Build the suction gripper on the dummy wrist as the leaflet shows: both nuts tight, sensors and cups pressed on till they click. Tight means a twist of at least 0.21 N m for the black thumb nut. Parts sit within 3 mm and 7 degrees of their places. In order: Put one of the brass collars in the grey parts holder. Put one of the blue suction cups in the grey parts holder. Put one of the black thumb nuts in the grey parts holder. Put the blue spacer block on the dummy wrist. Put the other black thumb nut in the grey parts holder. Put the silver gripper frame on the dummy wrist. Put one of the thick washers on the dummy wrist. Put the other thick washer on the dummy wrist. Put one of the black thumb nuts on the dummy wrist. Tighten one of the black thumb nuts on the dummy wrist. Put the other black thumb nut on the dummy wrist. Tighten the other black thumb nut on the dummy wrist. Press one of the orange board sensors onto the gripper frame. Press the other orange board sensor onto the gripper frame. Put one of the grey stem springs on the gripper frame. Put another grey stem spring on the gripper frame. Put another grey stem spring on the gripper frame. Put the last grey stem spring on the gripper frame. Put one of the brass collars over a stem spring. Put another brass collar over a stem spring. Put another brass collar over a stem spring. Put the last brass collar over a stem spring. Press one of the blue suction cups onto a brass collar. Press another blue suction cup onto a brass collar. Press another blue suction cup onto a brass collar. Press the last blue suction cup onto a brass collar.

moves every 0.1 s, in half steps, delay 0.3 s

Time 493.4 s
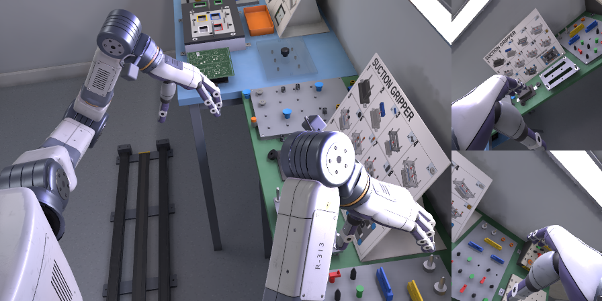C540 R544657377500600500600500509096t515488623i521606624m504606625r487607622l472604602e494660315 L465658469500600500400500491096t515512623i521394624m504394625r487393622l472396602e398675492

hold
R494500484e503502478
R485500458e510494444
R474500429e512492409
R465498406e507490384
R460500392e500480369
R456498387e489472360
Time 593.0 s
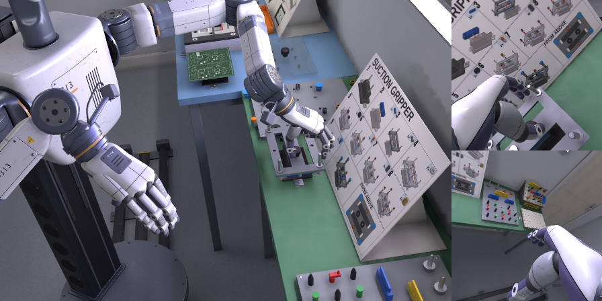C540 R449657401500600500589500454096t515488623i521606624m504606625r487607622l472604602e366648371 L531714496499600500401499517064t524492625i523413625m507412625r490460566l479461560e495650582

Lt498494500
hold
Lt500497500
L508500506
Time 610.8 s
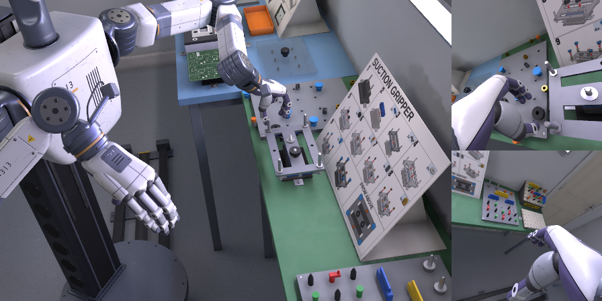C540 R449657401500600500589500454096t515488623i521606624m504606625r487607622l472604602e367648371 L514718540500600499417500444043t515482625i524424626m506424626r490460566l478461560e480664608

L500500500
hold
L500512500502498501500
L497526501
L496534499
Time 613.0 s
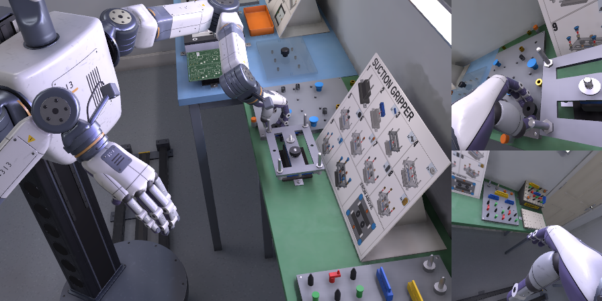C540 R449657401500600500589500454096t515488623i521606624m504606625r487607622l472604602e367648371 L513726540500600500419500442021t515470623i524433625m506434624r490460560l479461554e480667606

Lt502491498i499508498m500504499r500499499l500499499
Li499507498r499499499l500499499
Lt502491498
L500490500t501492498i499506499m500502499r500499499l500499499
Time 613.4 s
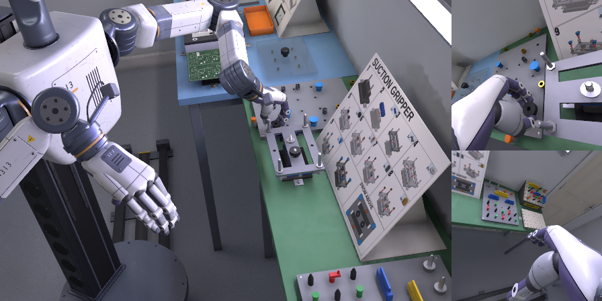C540 R449657401500600500589500454096t515488623i521606624m504606625r487607622l472604602e367648371 L513723540500600500419500442021t515471624i524433625m506435624r490459557l479460552e480666607

L501466498i499505499r500498499
L504438491
L508418474501500498500t501493499m500502500e522476479
L514406454e537468457
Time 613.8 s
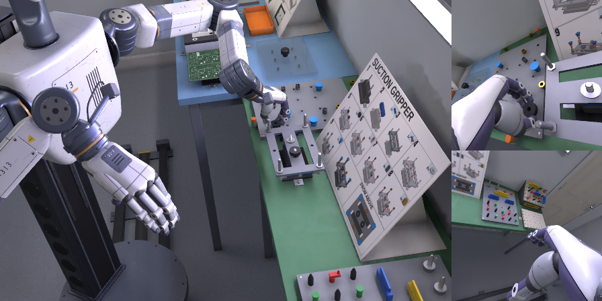C540 R449657401500600500589500454096t515488623i521606624m504606625r487607622l472604602e367648371 L513722540500600500419500442022t516471624i524433625m506435625r490458556l478458551e480666607

L522410433501502498500e548454436
L528424417500502500500t502494498i499505499e551446421
L531444405t502495499i499504499m500501500l500500501e551436411
Re498502499 L528474413498500499500t502496499r500500501e538438417
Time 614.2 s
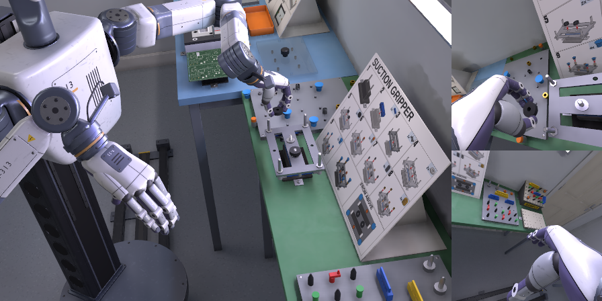C540 R449657401500600500589500454096t515488623i521606624m504606625r487607622l472604602e367648371 L515705534501600500418501442022t515471624i524433625m506435625r490457556l478458551e484662603

L520526439499502497500t501495499r500501502l501501502e523454441
L511564469t501494498m500501499e511472466
L503572492t501492498i499506499m500502499e505496486
L500552500t501491498m500503499r500500499
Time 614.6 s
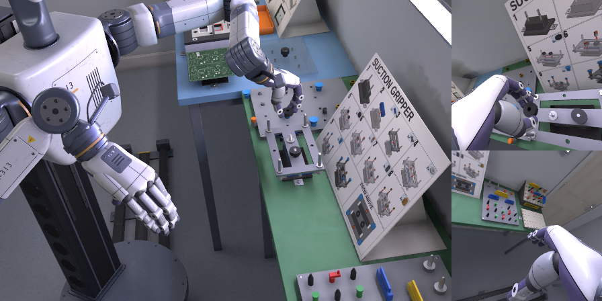C540 R449657401500600500589500454096t515488623i521606624m504606625r487607622l472604602e367648371 L521697516501600500418501443023t516472624i524433625m506435625r490457557l478458551e494650586

L500524500t501490498i499507498r500499499l500499499
Lm500503499r500499498
L500500500t500493498i499506498m500502499l500499499
Lt500495499i500505499m500501500
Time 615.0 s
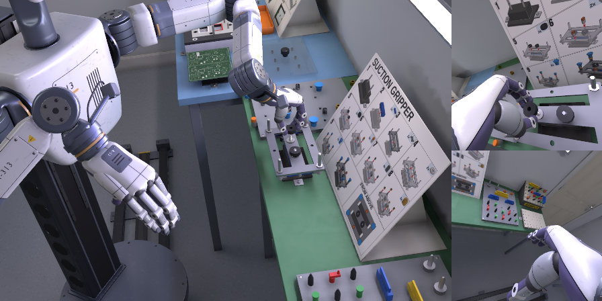C540 R449657401500600500589500454096t515488623i521606624m504606625r487607622l472604602e367649371 L522709514502600500417502444022t516471624i524433626m506435625r490458558l479459553e495648581

Lr500500501l500501501
Lt501494499
L499502502r500501502
L499506502t501495499i499504499l501500501
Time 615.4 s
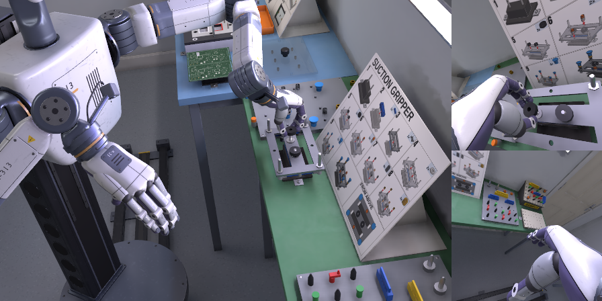C540 R449657401500600500589500454096t515488623i521606624m504606625r487607622l472604602e367649371 L522709514502600500417502444022t516472624i524433625m506435625r490457556l478458551e495648581

L499512502t501496499
L500516500r500500501l501500501
L500520500m500501499l500501501
L500516500500530500500r500501501l500501501
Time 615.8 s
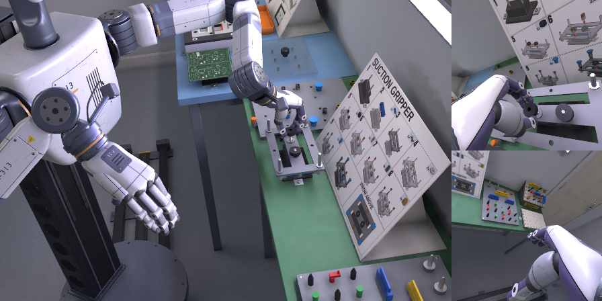C540 R449657401500600500589500454096t515488623i521606624m504606625r487607622l472604602e367649371 L522710514502600500417502444022t516472624i524433625m506435625r490458558l478459553e495649582

L500508500500572500500t501495499
L501502503499602502500t501494499e460490594
L501502503499610502500t501492498m500501500
L500500500498582499500t500497500i500502500
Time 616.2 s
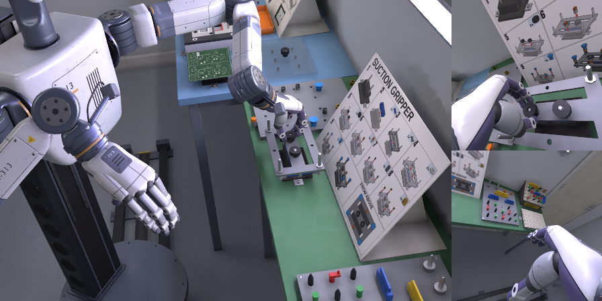C540 R449657401500600500589500454096t515488623i521606624m504606625r487607622l472604602e367649371 L522713514502600500411502454022t516472624i524434625m506436625r490459559l478460554e495650583

Lt499501500i499500500m500499500
L498502499500510500500t499503500i500498500m500497500
L500502500500502500500t499505500i500496500m500495500
Lt499513500i500488499m500486500r500500502l500500502
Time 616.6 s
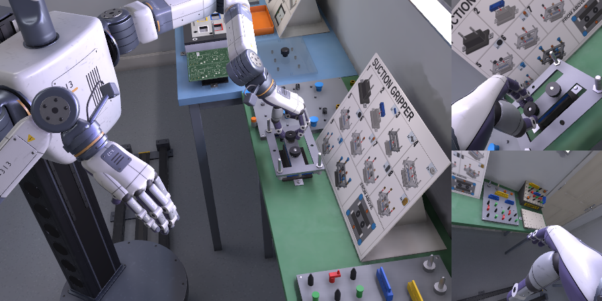C540 R449657401500600500589500454096t515488623i521606624m504606625r487607622l472604602e367648371 L522713514501600499401502515023t517472624i524432626m506435625r490459560l478460554e487649600

Lt499519500i500481499m500479500r500501503l500501504
Li500485500m500484500r500502503
Lr500501503
Ll501500502
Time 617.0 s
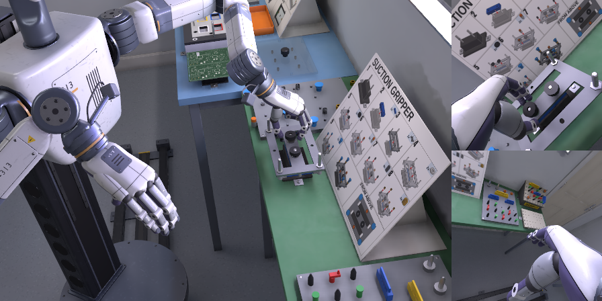C540 R449657401500600500589500454096t515488623i521606624m504606625r487607622l472604602e367648371 L522713514502600499401502517041t516481625i524424625m506425625r490459561l478460555e486649601

Lr500500502
Lr500500502
hold
Lr500499501
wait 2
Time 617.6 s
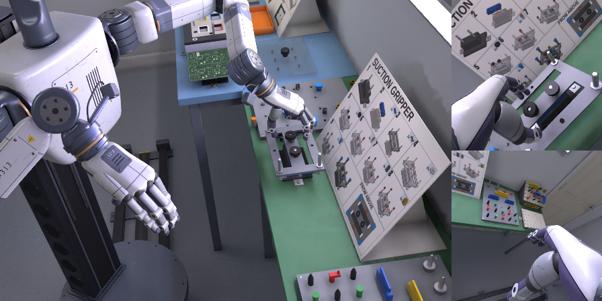C540 R449657401500600500589500454096t515488623i521606624m504606625r487607622l472604602e367648371 L522713514502600499401502517066t515494624i524412626m506413625r490461566l479461559e486649601

L529500508501500503500
L558502515502500504500
L566502509e505494493
L551502496e511494481
L536498483e514496476
L527498475e516498470
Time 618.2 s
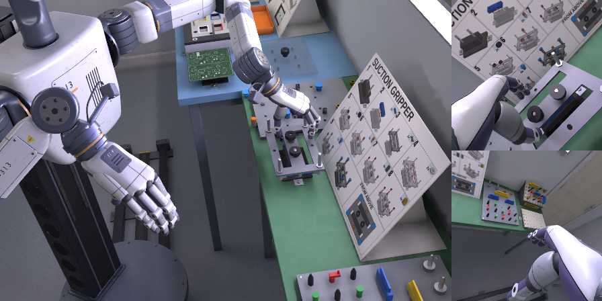C540 R449657401500600500589500454096t515488623i521606624m504606625r487607622l472604602e367648371 L527713516500600499401500517066t515494624i524412626m506413625r490460566l479461559e486649601

L515498467t506493501
L502500462t509494501
L483500464500498500500t512497501
L469502471t512502501
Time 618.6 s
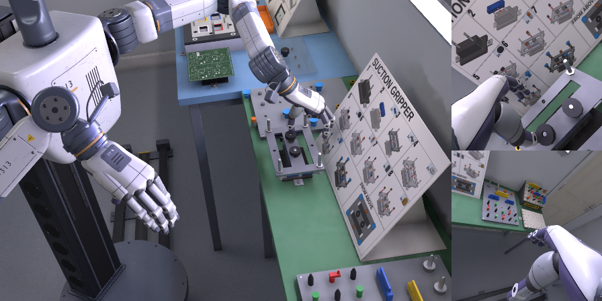C540 R449657401500600500589500454096t515488623i521606624m504606625r487607622l472604602e367648371 L535713515500600500401500517070t508497623i524412626m506413625r490460566l479461559e488648598

L462502488t509506501
L462502506t504509500
L474500521t498505500
L485500529t494504500
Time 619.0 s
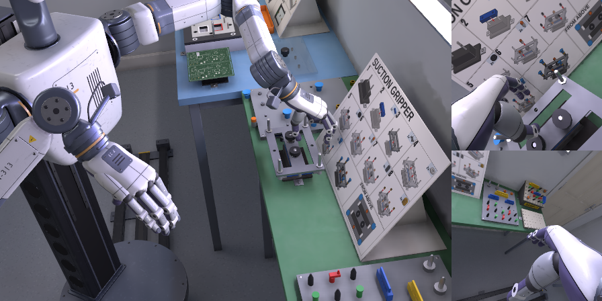C540 R449657401500600500589500454096t515488623i521606624m504606625r487607622l472604602e367649371 L534713508500600500401500517058t517485624i524412626m506413625r490460566l479461559e491648593

L502500533t493502500
L515502532t491500500
L527502524t490497499
L535502512t491493500
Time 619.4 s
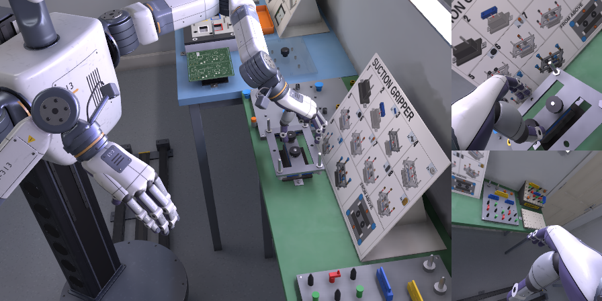C540 R449657401500600500589500454096t515488623i521606624m504606625r487607622l472604602e367649371 L529713511500600500401500516067t522494625i524412626m506413625r490460566l479461559e489649596

L536500493t494490500
L530500477t499490500e514492476
L515500467t503491500
L500498464t507493501
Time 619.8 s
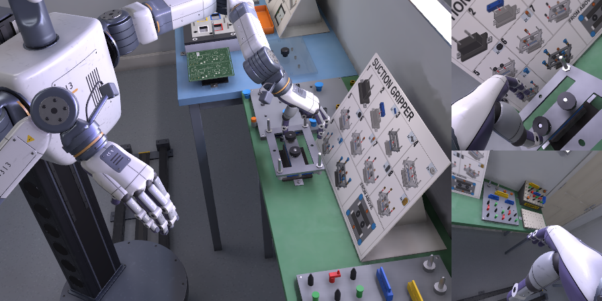C540 R449657401500600500589500454096t515488623i521606624m504606625r487607622l472604602e367649371 L532714516500600500401500516073t511501624i524412626m506413625r490460566l479461559e487649599

L484500467t509496501
L472502474t510502501
L465502488t510507501
L463502504t507511501
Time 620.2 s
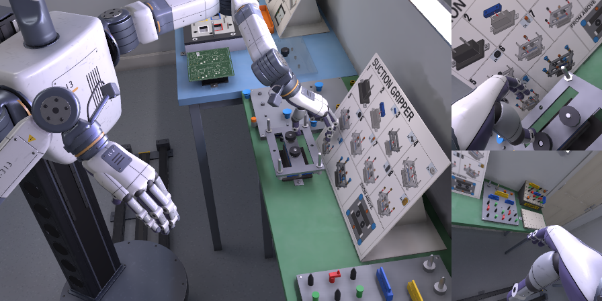C540 R449657401500600500589500454096t515488623i521606624m504606625r487607622l472604602e367648371 L536713511500600500401500516060t506488623i524412626m506413625r490460566l479461559e490648595

L471502521t503512501
L483504532t498512500
L501502534t495509499
L515502532t493505499
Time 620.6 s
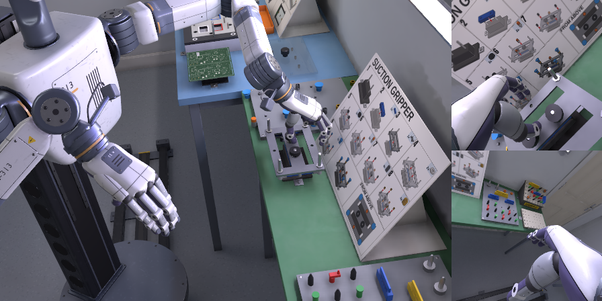C540 R449657401500600500589500454096t515488623i521606624m504606625r487607622l472604602e367648371 L531713508500600500401500516058t520485624i524412626m506413625r490460566l479461559e490648593

L527502521t492501500
L534500511t491496500
L535500495t493493500
L534500479t497489500e513494477
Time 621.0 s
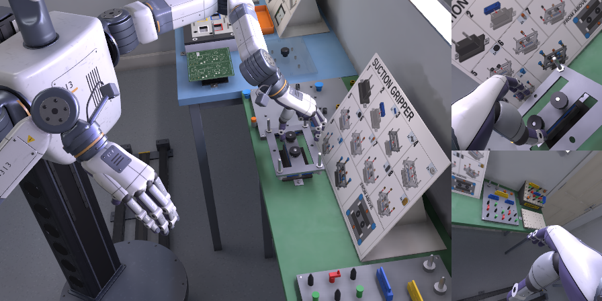C540 R449657401500600500589500454096t515488623i521606624m504606625r487607622l472604602e367648371 L529714514500600500401500516073t522501624i524412626m506413625r490460566l479461559e488649599

L518500466t502490501e518494466
L503500461t506491501e517496468
L485500465t510495501e512498475
L470502472t512500501
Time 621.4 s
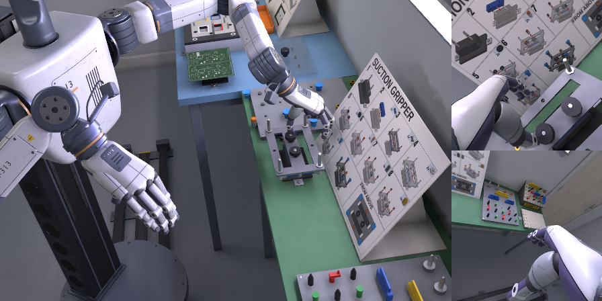C540 R449657401500600500589500454096t515488623i521606624m504606625r487607622l472604602e367648371 L535714515499600500401499516071t507499623i524412626m506413625r490460566l479461559e488649597

L465502488t512506501
L462502503t509511501
L471502521t503513500
L480502530t498512500
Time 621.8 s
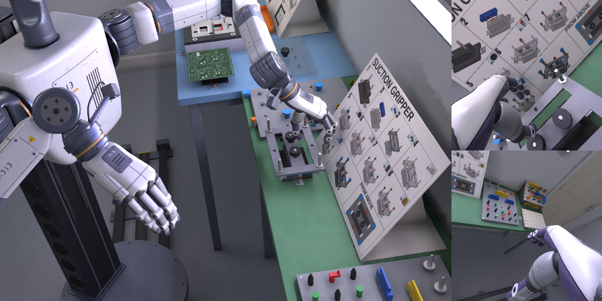C540 R449657401500600500589500454096t515488623i521606624m504606625r487607622l472604602e367649371 L534714509500600500401500516054t512482624i524412626m506413625r490460566l479461559e491648593

L483502525t496508500
L479502513t494505500
L485500504t494501500
L493498500t496497500
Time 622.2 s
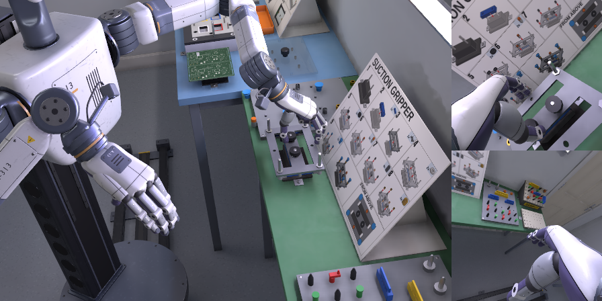C540 R449657401500600500589500454096t515488623i521606624m504606625r487607622l472604602e367648371 L529714511500600500401500516066t523494624i524412626m506413625r490460566l479461559e489649596

Lt498496500
Lt499496500
hold
L511502505
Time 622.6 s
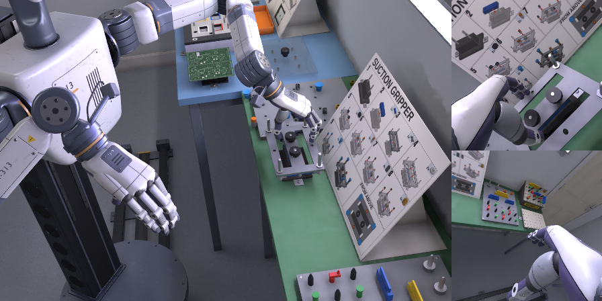C540 R449657401500600500589500454096t515488623i521606624m504606625r487607622l472604602e367648371 L526714513500600500401500516070t516498624i524412626m506413625r490460566l479461559e488649598

L530502516
L542502519
L543502515
L539500500t500494501
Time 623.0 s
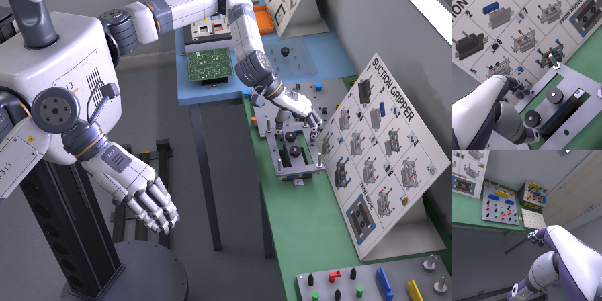C540 R449657401500600500589500454096t515488623i521606624m504606625r487607622l472604602e367648371 L527714513500600500401500516066t515494624i524412626m506413625r490460566l479461559e488649598

L535500485t501491501e512496479
L522500471t503490501e515494474
L508500464t506491501e517496468
L492500463498500499500t508495500e515500471
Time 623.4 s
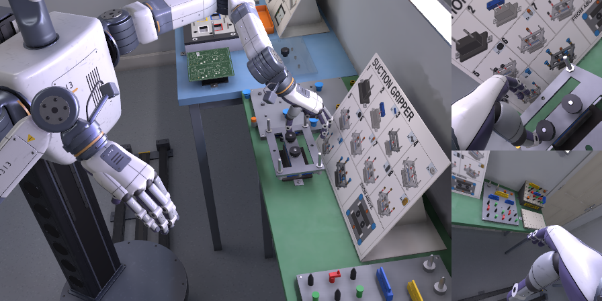C540 R449657401500600500589500454096t515488623i521606624m504606625r487607622l472604602e367648371 L534714516499600500401499516072t511499624i524412626m506413625r490460566l479461559e487649599

L477502470t508500500e510500478
L468502483t507504500
L464502500t504508500
L467502513t502510500
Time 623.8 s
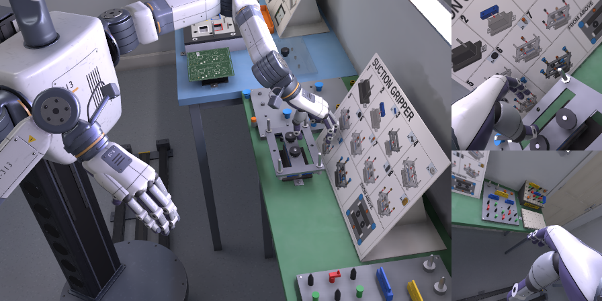C540 R449657401500600500589500454096t515488623i521606624m504606625r487607622l472604602e367648371 L536714510500600500401500517058t514485624i524412626m506413625r490460566l479461559e490648594

L476502527t498511500
L491502535t495510500
L506502533t493508500
L520502528t491504500
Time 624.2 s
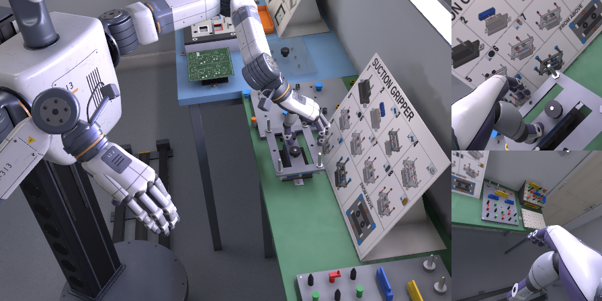C540 R449657401500600500589500454096t515488623i521606624m504606625r487607622l472604602e367648371 L530714509500600499401500517061t523489624i524412626m506413625r490460566l479461559e490648594

L531502519t490498500
L537502503t491493500
L533500487t494490500
L522500471t499490500
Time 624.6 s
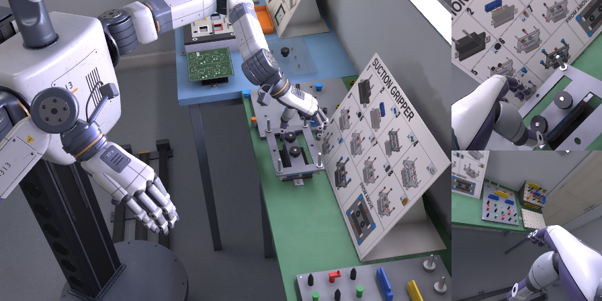C540 R449657401500600500589500454096t515488623i521606624m504606625r487607622l472604602e367648371 L531714515500600500401500516076t519504624i524412626m506413625r490460566l479461559e487649599

L508498464t503491501
L492500466t507492501e515494471
L479500471t510497501
L468502483t511502501
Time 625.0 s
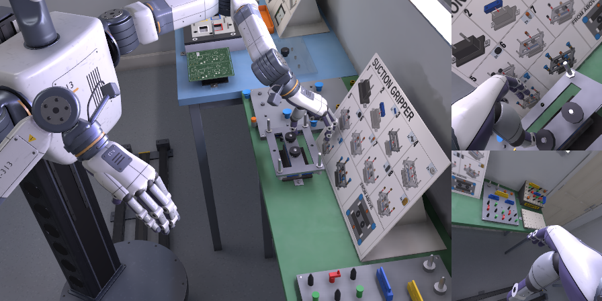C540 R449657401500600500589500454096t515488623i521606624m504606625r487607622l472604602e367648371 L537715513500600500401500517068t506495623i524412626m506413625r490460566l479461559e489649597

L462504496t509507501
L465504512t506511501
L475504526t501514500
L471502531t494499500i500511500m500511500
